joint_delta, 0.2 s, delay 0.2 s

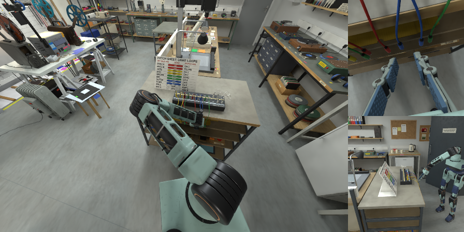R joints -35 80 -52 119 -40 -40 88, 524 -153 814, 44 -26 -86, -36 -93 9, 36. Torso joints 461. Base. Camera -4 123 1594, 64 -10 -76, -16 -99 0

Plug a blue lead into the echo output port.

R519550526428520531515500 B500500500
